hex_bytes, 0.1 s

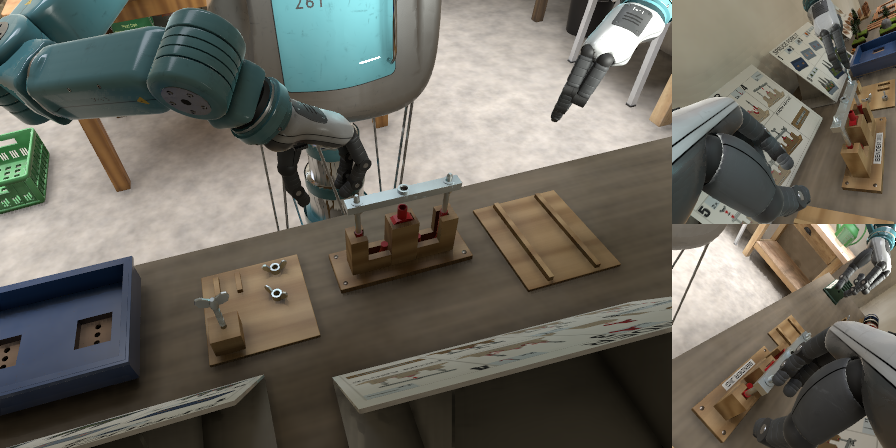R -37 380 422, 0 100 -1, 90 0 43, 35, tips 15 21 124, 21 71 126, 4 70 125. L 277 358 535, -36 93 -10, 51 29 81, 11, tips 15 -29 124, 15 -65 125, 6 -44 74. Base. Camera 565, -4 72 69, 100 6 0

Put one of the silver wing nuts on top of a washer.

80E79682C7FE800795B408007E18018007DD801800800800800800800800800800E3F800800800800800800800800800800800800
